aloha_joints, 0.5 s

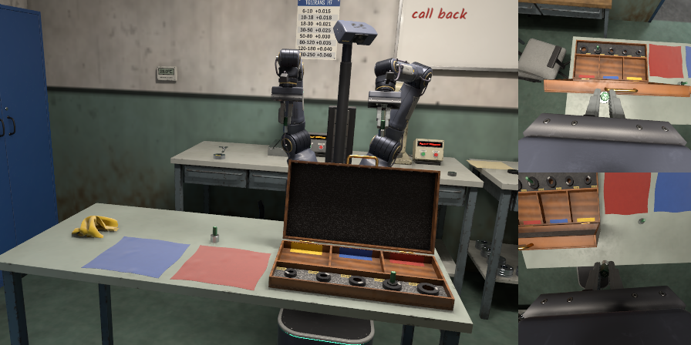R joints -48 21 -45 69 -6 88 2, 486 -200 442, 15 1 -99, 4 -100 0, 13. L joints -23 7 6 89 -34 65 30, 492 142 450, 54 -2 -84, -4 -100 0, 15. Torso joints 595. Base. Camera 2044 -1 636, -95 -18 -24, -19 98 3
[-0.408, 0.130, 0.102, 1.547, -0.594, 1.138, 0.528, 0.13, -0.842, 0.367, -0.787, 1.209, -0.098, 1.542, 0.030, 0.12, 0.595, 0.000, 0.000, 0.000]

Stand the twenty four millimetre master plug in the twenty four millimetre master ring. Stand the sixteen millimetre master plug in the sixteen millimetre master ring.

[-0.350, 0.241, 0.085, 1.382, -0.541, 1.125, 0.378, 0.00, -0.844, 0.364, -0.787, 1.211, -0.100, 1.542, 0.031, 0.00, 0.596, 0.000, 0.000, 0.000]
